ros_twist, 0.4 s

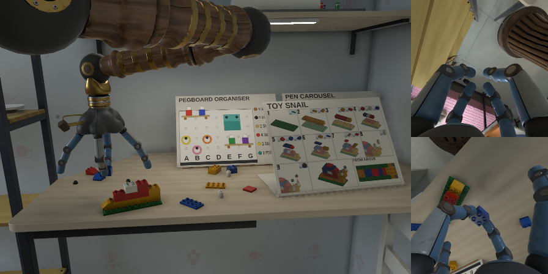R 534 -57 97, 0 1 -100, 95 31 1, 25, tips 0 -23 178, 124 0 172, 0 22 177, -121 0 174. L 386 428 295, 0 0 -100, 0 -100 0, 30, tips 0 25 178, 25 0 178, 0 -25 178, -25 0 178. Camera -227 -487 374, 96 17 -23, 17 -99 -2

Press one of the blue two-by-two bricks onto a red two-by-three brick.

right_twist: {linear: {x: -0.117, y: -0.118, z: -0.011}, angular: {x: -0.01, y: 0.00, z: 0.52}}
right_gripper: {position: 0.011}
right_thumb: {thumb_x: 0.000, thumb_y: 0.000, thumb_z: 0.000}
right_index: {index_x: -0.014, index_y: 0.000, index_z: 0.009}
right_middle: {middle_x: 0.000, middle_y: 0.000, middle_z: 0.000}
right_ring: {ring_x: 0.006, ring_y: 0.000, ring_z: 0.002}
left_twist: {linear: {x: 0.000, y: 0.000, z: 0.000}, angular: {x: 0.00, y: 0.00, z: 0.00}}
left_gripper: {position: 0.030}
left_thumb: {thumb_x: 0.000, thumb_y: 0.000, thumb_z: 0.000}
left_index: {index_x: 0.000, index_y: 0.000, index_z: 0.000}
left_middle: {middle_x: 0.000, middle_y: 0.000, middle_z: 0.000}
left_ring: {ring_x: 0.000, ring_y: 0.000, ring_z: 0.000}
